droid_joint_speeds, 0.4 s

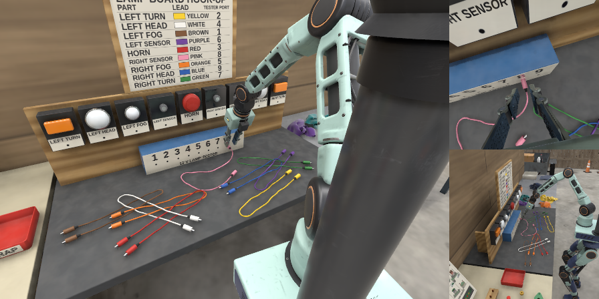R joints 31 36 33 104 -36 22 17, 640 -34 84, 44 5 -90, 12 -99 0, 28. Torso joints 359. Base. Camera -158 268 558, 81 -28 -52, -33 -94 -1

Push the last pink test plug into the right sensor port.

[-1.05, -0.53, -0.95, 0.50, -0.21, -0.13, 1.57, 0.80, 0.000, 0.000, 0.000, 0.000]
